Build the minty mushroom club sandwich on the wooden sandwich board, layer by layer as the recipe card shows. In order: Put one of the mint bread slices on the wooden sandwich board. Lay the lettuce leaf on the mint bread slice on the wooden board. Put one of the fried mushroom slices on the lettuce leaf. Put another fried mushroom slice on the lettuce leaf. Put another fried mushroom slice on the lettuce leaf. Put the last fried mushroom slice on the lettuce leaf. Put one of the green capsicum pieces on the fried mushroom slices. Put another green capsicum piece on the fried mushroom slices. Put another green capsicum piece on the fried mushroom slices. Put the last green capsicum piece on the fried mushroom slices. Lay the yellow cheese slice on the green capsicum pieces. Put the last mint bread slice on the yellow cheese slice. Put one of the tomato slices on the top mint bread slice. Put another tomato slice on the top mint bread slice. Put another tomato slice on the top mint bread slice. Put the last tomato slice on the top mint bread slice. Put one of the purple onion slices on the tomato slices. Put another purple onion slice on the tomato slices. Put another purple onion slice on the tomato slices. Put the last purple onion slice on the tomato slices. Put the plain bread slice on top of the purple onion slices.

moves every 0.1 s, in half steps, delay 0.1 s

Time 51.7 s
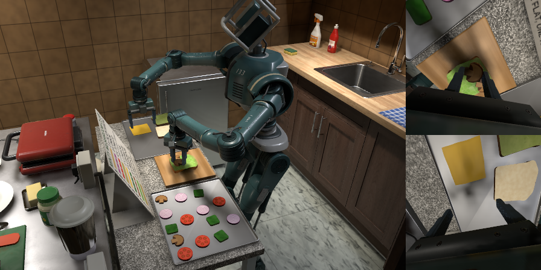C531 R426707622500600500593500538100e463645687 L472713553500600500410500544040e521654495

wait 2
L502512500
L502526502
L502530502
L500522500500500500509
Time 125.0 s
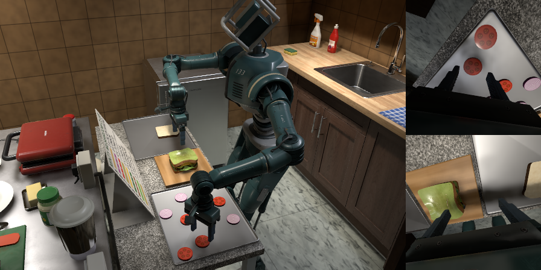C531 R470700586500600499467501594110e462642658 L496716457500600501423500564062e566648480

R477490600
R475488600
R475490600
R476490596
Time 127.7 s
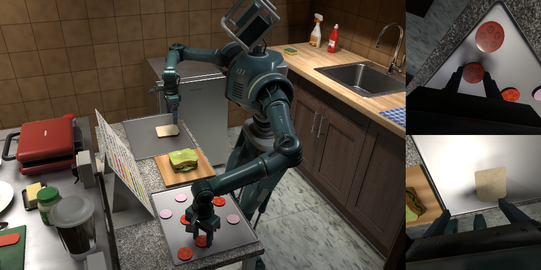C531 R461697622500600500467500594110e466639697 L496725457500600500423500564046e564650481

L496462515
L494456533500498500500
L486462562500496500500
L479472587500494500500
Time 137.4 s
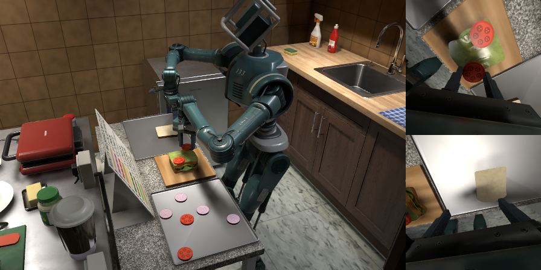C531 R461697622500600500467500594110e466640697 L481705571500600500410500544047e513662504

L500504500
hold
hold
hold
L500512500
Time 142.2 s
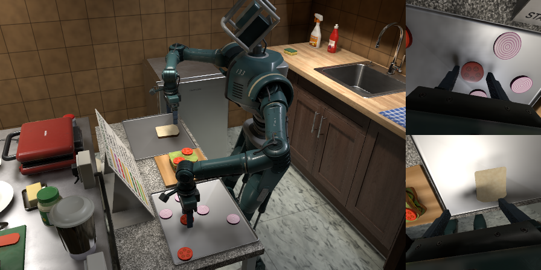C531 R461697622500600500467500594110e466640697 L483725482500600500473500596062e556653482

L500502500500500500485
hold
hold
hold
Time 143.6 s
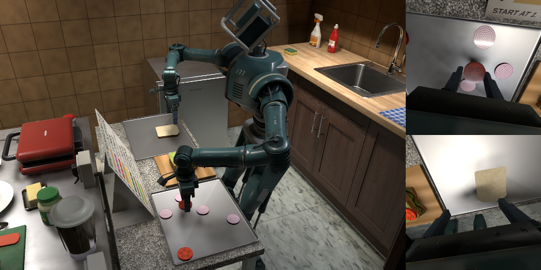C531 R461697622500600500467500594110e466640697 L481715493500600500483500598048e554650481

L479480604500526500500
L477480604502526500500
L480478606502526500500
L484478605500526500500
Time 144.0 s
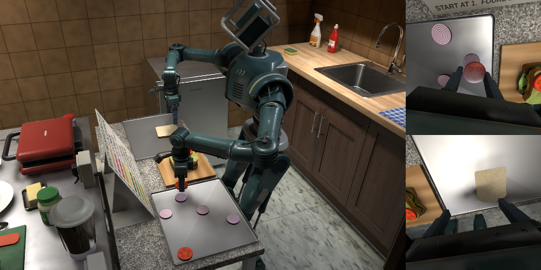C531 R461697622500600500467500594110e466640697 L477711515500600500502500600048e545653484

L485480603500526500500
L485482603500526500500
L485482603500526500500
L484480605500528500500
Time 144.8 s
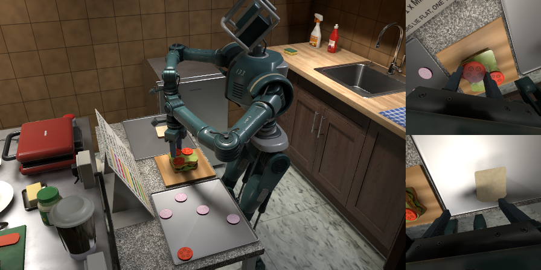C531 R461697622500600500467500594110e466640697 L470702559500600500539500592048e516657500

L495514527
L499512508
L500510500
hold
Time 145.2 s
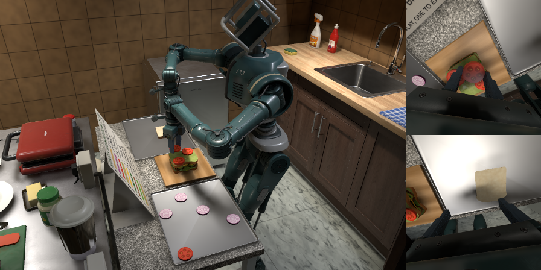C531 R461697622500600500467500594110e466640697 L469704566500600500544500590048e511658505

L500504500
hold
hold
hold
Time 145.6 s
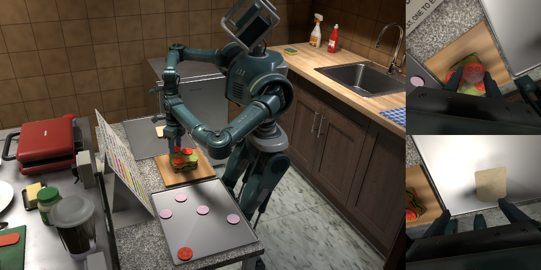C531 R461697622500600500467500594110e466640697 L469705566500600500544500590048e511659505

L500512500
L500524500
L500528500
L500522500500502500509
L500514500
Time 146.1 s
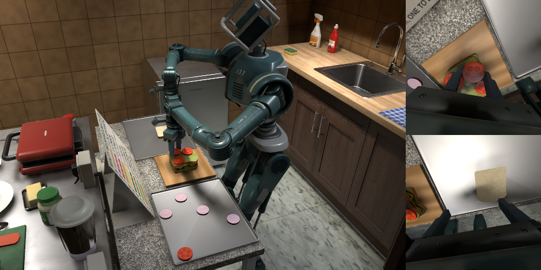C531 R461697622500600500467500594110e466640697 L469709566500600500544500590048e512660505

hold
hold
hold
hold
L500488500
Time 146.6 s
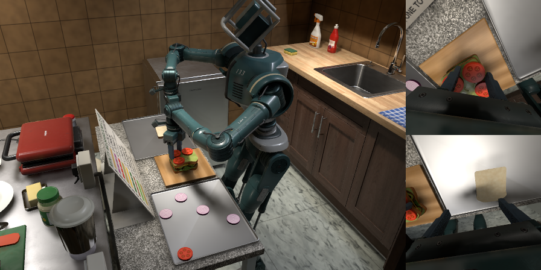C531 R461697622500600500467500594110e466640697 L469711566500600500545500589057e512661505

L502476498500498500500
L502472482500492500500
L505476459500482500500
L507484430500470500500
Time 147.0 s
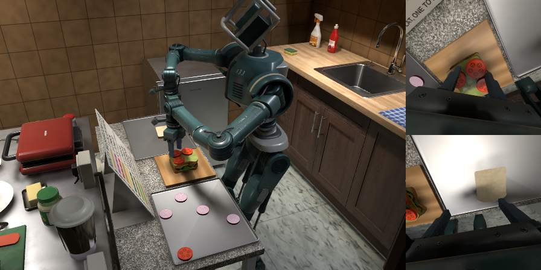C531 R461697622500600500467500594110e466640697 L469707563500600500541500591057e512659504

L508492406500460500500
L508498394500456500500
L510500394500454500500
L512502395500454500500
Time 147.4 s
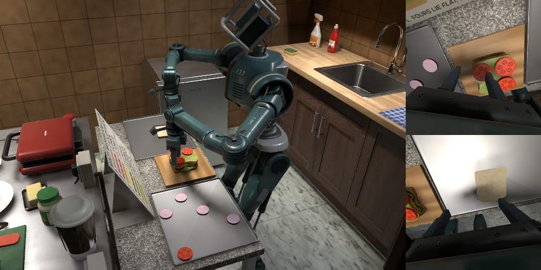C531 R461697622500600500467500594110e466640697 L471705544500600500514500599057e523657494

L512504393500454500500
L512504392500454500500
L512506390500454498500
L510506390500456498500
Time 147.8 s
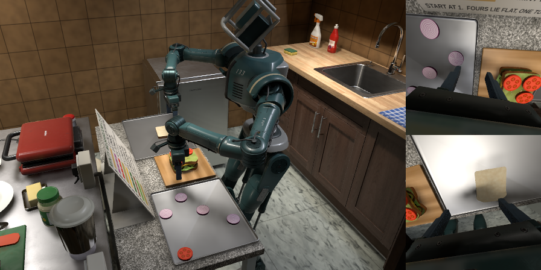C531 R461697622500600500467500594110e466640697 L474706522500600500480499598057e538654486

L508508392498456500500
L510508392498454500500
L512508392500454500500
L512506392500454500500
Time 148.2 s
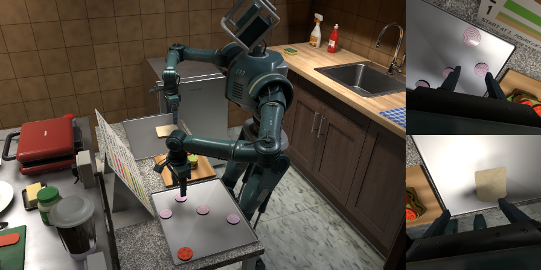C531 R461697622500600500467500594110e466640697 L476707499500600500449500586057e548652483

L512504392498454500500e521482493
L512504393498454500500e518486496
L514504393498454500500
L516508393500456500500
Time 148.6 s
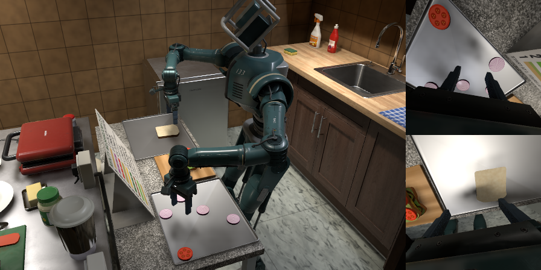C531 R461697622500600500467500594110e466640697 L478708476500600500423500564057e553649481

L514508393500456500500
L510510396498456500500
L507514402498458500500
L504522427498468500500
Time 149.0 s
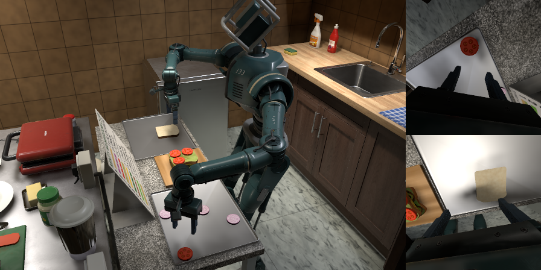C531 R461697622500600500467500594110e466639697 L482710454500600500407500536057e551650482

L502530457498482500500
L500526484
L499518496
L498510500500500500500
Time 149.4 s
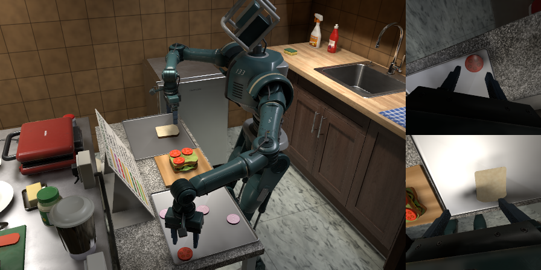C531 R461697622500600500467500594110e466639697 L482715445500600500403500525057e547652483

L498506500
hold
hold
hold
L498520500
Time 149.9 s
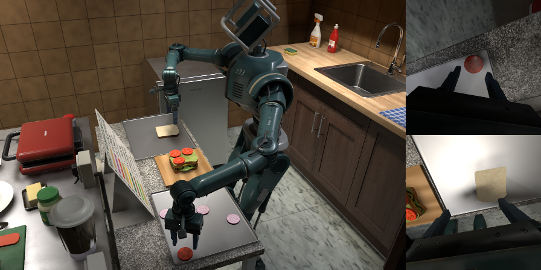C531 R461697622500600500467500594110e466639697 L482717446500600500403500525057e546652483

L496540503
L498546502
L500536500
L500520498
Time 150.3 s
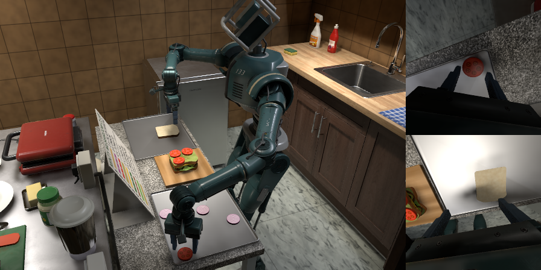C531 R461697622500600500467500594110e466639697 L481723446500600500403500525057e544655484

hold
hold
L500500500500500500491
hold
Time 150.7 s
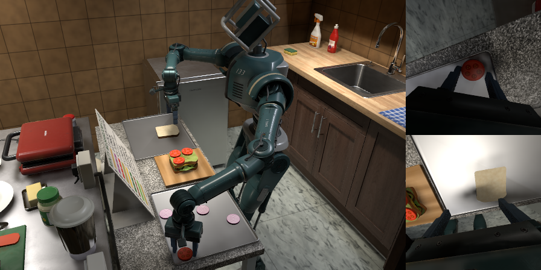C531 R461697622500600500467500594110e466639697 L482725446500600500403500525056e544656485

hold
L500500500500500500497
hold
L500500500
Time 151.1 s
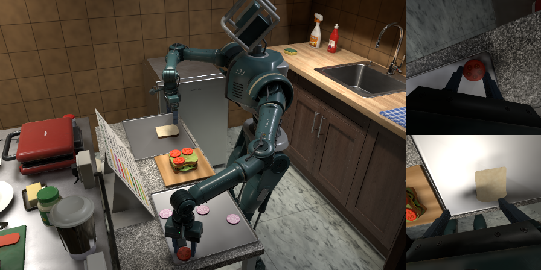C531 R461697622500600500467500594110e466639697 L482725446500600500403500525046e544656485

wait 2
L500488500
L500476502
L502464512500506500500
L504458530500514500500
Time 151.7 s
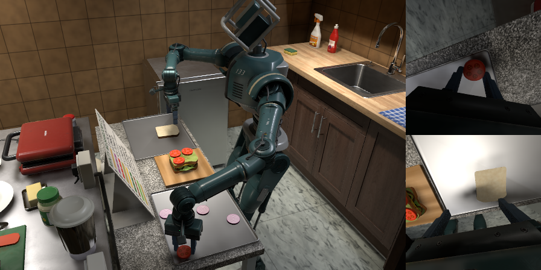C531 R461697622500600500467500594110e466639697 L482722446500600500403500525046e545655484

L504462562500528500500
L506472592500542500500
L506482610500550500500
L507486612500550500500
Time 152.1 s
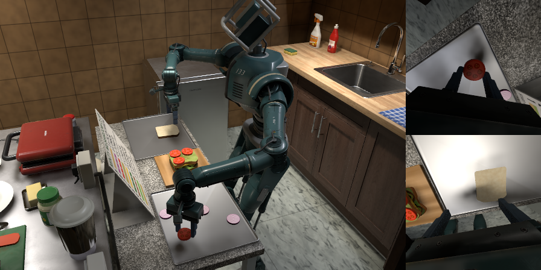C531 R461697622500600500467500594110e466639697 L483715461500600499412500547046e553651482

L507488612502550500500
L506488610502552500500
L506488608502552500500
L506488608502550498500
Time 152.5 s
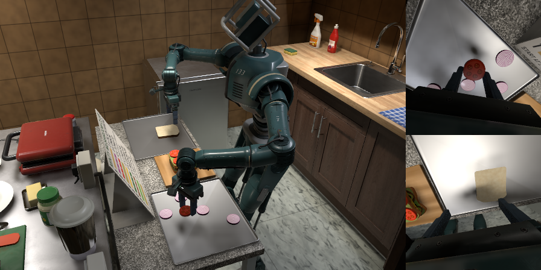C531 R461697622500600500467500594110e466639697 L484712484499600499435500576046e559649481

L508486610502550498500
L506484610502552500500
L506484610500550500500e470502504
L503484611500550500500
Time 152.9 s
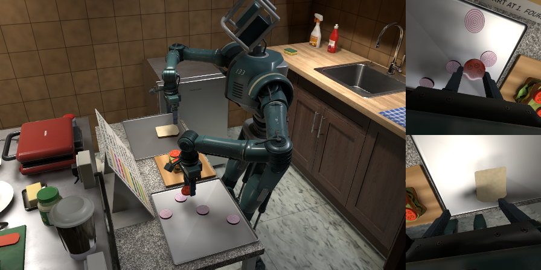C531 R461697622500600500467500594110e466639697 L485709507500600500467500594046e557650481

L503482611502550500500
L505482610502550500500
L504484608500550498500
L504486608500550498500
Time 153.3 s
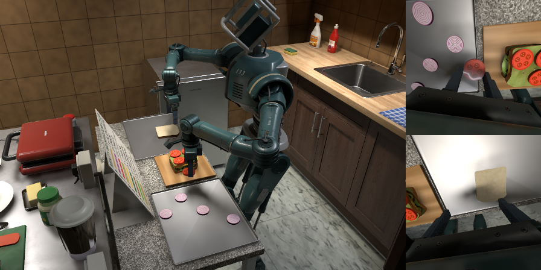C531 R461697622500600500467500594110e466640697 L486705530499600500503500600046e547652483

L506484610502550500500
L508484604502548500500
L505496582500538500500
L501510554500524500500
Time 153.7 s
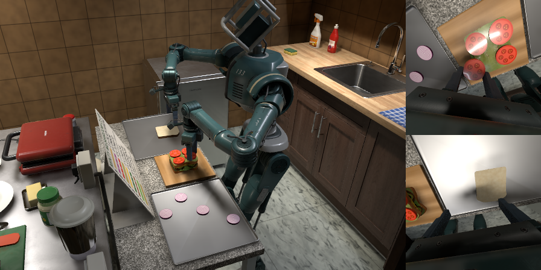C531 R461697622500600500467500594110e466640697 L487702552500600500538500593046e531656489

L501516526502512500500
L501514508
L500510500
L500506498
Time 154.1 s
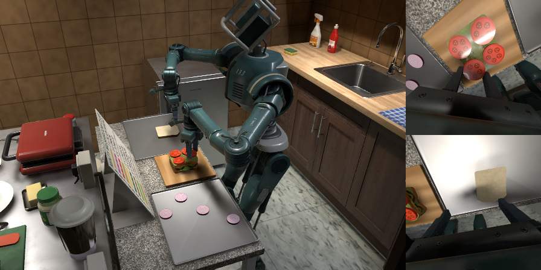C531 R461697622500600500467500594110e466640697 L487705557500600500545500589046e526658493

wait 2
L500500500
hold
L500502500
L498514500
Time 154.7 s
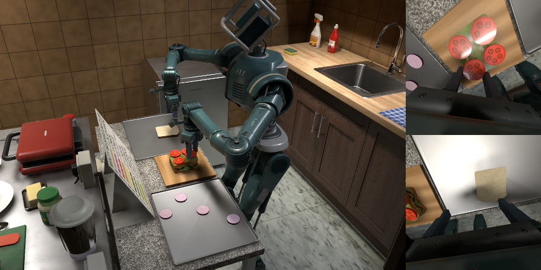C531 R461697622500600500467500594110e466640697 L487705557500600500545500590046e526658493

L498524500
L500526502
L500522502500500500510
L500512500
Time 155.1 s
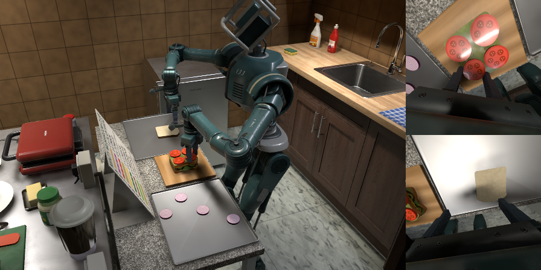C531 R461697622500600500467500594110e466640697 L487710557500600500545500590047e526660493

L500504500
hold
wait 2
L500488500
L500478498
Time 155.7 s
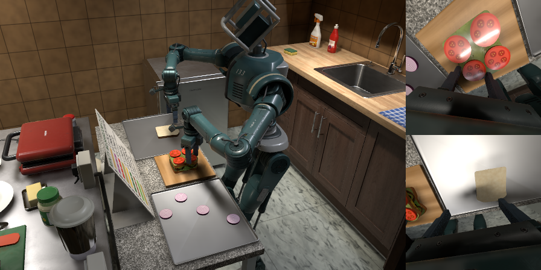C531 R461697622500600500467500594110e466640697 L487711557500600500544500590056e527661493

L496470488500498500500
L492472473500494500504
L485480446500486500500
L479490418500480500500
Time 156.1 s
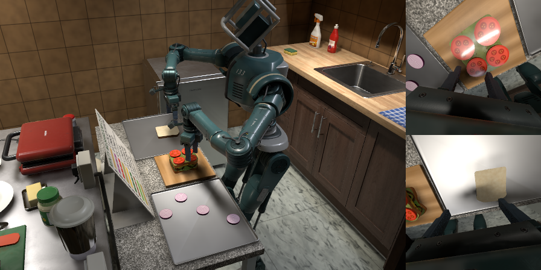C531 R461697622500600500467500594110e466640697 L486706554500600500543500590056e528658492

L477502404500476500500
L477508402500476500500
L477514402498476500500
L475518404498476500500
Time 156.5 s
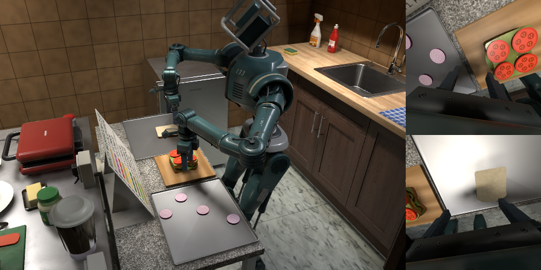C531 R461697622500600500467500594110e466640697 L482705536500600501528499596060e538655486

L476524408500478500500
L477530414500480500500
L484536438498484500500
L491536465498490500500
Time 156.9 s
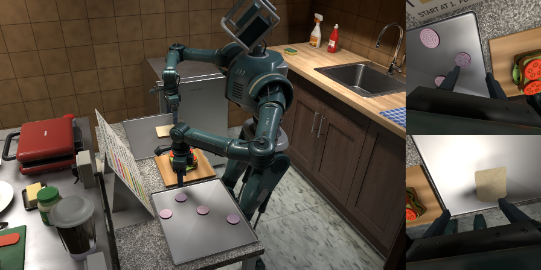C531 R461697622500600500467500594110e466640697 L477710516500600501512499599060e544654484

L496528486
L497516494
L500508500
L500504500
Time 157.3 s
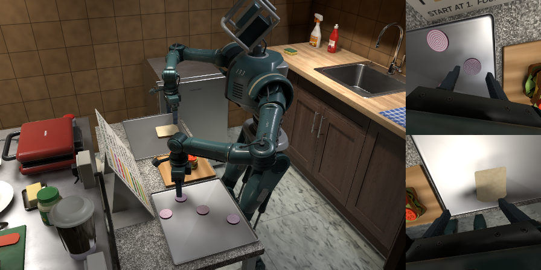C531 R461697622500600500467500594110e466640697 L476716511500600500507500600060e545655484

hold
L500502500
hold
hold
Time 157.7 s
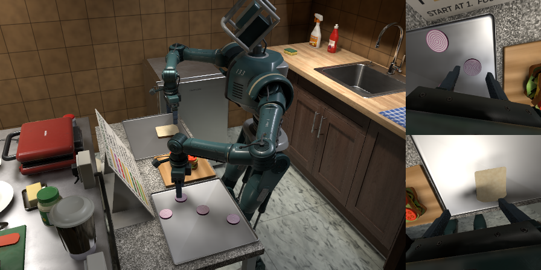C531 R461697622500600500467500594110e466640697 L476717511500600500508500600060e545655484

L500518500
L502538500
L502544498
L500536498
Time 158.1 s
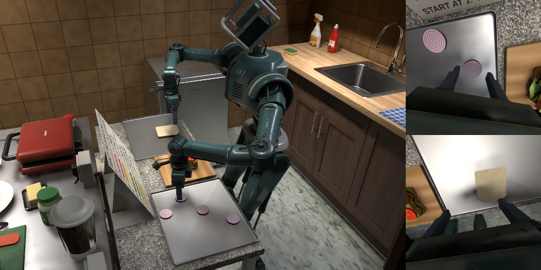C531 R461697622500600500467500594110e466640697 L476720511500600500508500600060e545657484

L500520500
hold
L500500500
L500500500500500500485
